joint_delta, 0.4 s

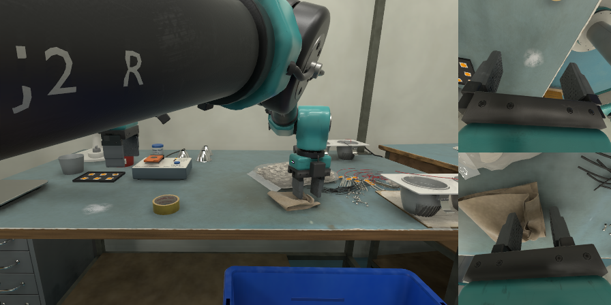R joints -8 78 39 -21 67 -28, 846 -144 25, 0 0 -100, 71 -71 0, 44. L joints -7 34 119 -36 35 -17, 560 230 132, 0 0 -100, -82 -57 0, 90. Camera 223 -285 277, 82 52 -23, 53 -85 1

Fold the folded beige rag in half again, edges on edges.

L493499506504472522500
